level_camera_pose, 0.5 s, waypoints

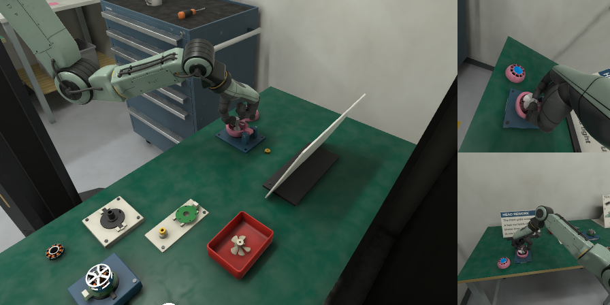R 33 513 731, 0 100 0, 89 0 46, 2, tips 23 40 129, 24 68 130, 8 54 76, -14 52 67. Base. Camera 569, 0 66 75, 100 -1 0
R508628433500600500589500546002t500500500i500500500m500500500r500500500 B500500500

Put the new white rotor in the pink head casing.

R508631433500600500589500546000t501505498i501494497m500499501
